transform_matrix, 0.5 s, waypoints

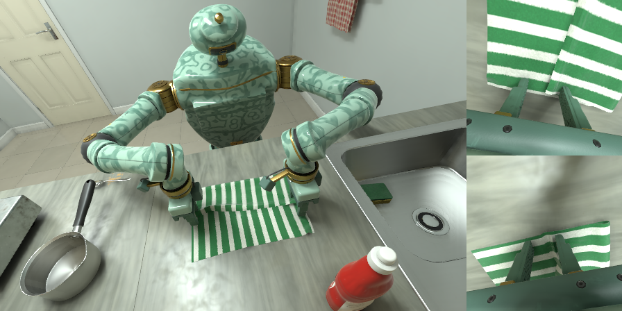R 612 -161 820, -1 0 -100, -100 -1 1, 34. L 634 119 816, 0 2 -100, -100 1 0, 48. Camera 929 -22 1312, -72 -1 -69, 13 98 -14
right matrix: 0.008 -1.000 -0.008 0.612 -1.000 -0.008 0.002 -0.161 -0.002 0.008 -1.000 0.820; gripper: 0.034
left matrix: -0.005 -1.000 -0.003 0.634 -1.000 0.005 0.017 0.119 -0.017 0.004 -1.000 0.816; gripper: 0.048

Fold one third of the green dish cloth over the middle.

right matrix: 0.008 -1.000 -0.006 0.612 -1.000 -0.008 0.002 -0.164 -0.002 0.006 -1.000 0.813
left matrix: -0.005 -1.000 -0.001 0.638 -1.000 0.005 0.017 0.122 -0.017 0.002 -1.000 0.812
